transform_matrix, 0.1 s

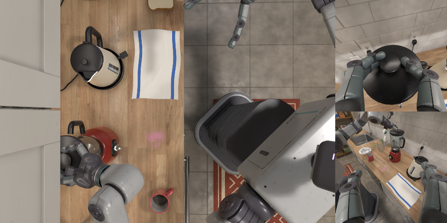R 489 -36 460, -3 90 -43, 100 6 5, 126, tips 0 -75 146, 12 74 147, -12 74 147. L 524 519 386, 71 51 -47, 51 -85 -15, 41, tips 0 30 146, 12 -20 145, -12 -34 147. Camera 387 187 1125, 3 2 -100, -71 -71 -4
right matrix: -0.071 0.997 -0.034 0.489 0.423 0.061 0.904 -0.036 0.903 0.049 -0.426 0.460; gripper: 0.126; thumb: 0.000 -0.075 0.146; index: 0.012 0.074 0.147; middle: -0.012 0.074 0.147
left matrix: 0.480 0.509 0.715 0.524 0.134 -0.848 0.513 0.519 0.867 -0.150 -0.475 0.386; gripper: 0.041; thumb: 0.000 0.030 0.146; index: 0.012 -0.020 0.145; middle: -0.012 -0.034 0.147

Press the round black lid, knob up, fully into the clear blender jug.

left matrix: 0.479 0.509 0.715 0.518 0.134 -0.848 0.513 0.515 0.868 -0.150 -0.474 0.391; gripper: 0.044; thumb: 0.000 0.032 0.146; index: 0.012 -0.023 0.145; middle: -0.012 -0.036 0.147
